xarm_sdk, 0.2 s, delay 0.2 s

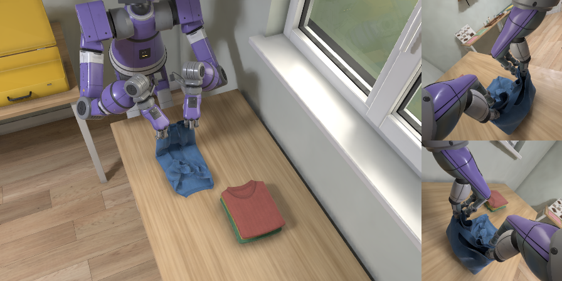R 469 -64 965, -8 0 -100, 92 38 -8, 1, tips 15 37 126, 19 52 126, 4 53 125, -12 47 122. L 465 49 964, -8 0 -100, -93 36 8, 1, tips 17 -35 126, 24 -50 126, 4 -52 125, -12 -47 122. Base. Camera 1348 -272 2013, -57 27 -77, 39 92 3
right.set_servo_cartesian([468.7, -64.4, 964.9, -175.6, -1.8, 112.2])
right.set_gripper_position(5)
right.move_thumb(15.0, 37.0, 125.7)
right.move_index(19.3, 51.9, 126.0)
right.move_middle(4.4, 53.1, 125.4)
right.move_ring(-12.3, 46.9, 122.0)
left.set_servo_cartesian([465.4, 49.0, 964.2, 175.7, -1.8, -111.2])
left.set_gripper_position(7)
left.move_thumb(16.8, -35.0, 125.6)
left.move_index(23.7, -49.9, 125.5)
left.move_middle(3.8, -51.9, 125.1)
left.move_ring(-12.5, -46.7, 121.9)
base.move(0.0, 0.0, 0.0)

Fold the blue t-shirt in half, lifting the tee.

right.set_servo_cartesian([468.2, -64.4, 965.1, -175.6, -1.7, 112.2])
right.set_gripper_position(0)
right.move_thumb(17.7, 63.1, 115.1)
right.move_index(19.3, 37.1, 120.4)
right.move_middle(4.6, 46.5, 122.6)
right.move_ring(-12.3, 46.8, 121.9)
left.set_servo_cartesian([464.9, 49.1, 964.4, 175.7, -1.8, -111.2])
left.set_gripper_position(0)
left.move_thumb(17.3, -60.3, 116.2)
left.move_index(19.5, -35.9, 120.1)
left.move_middle(4.6, -47.4, 122.8)
left.move_ring(-12.5, -46.6, 121.9)
base.move(6.8, 0.0, -0.1)
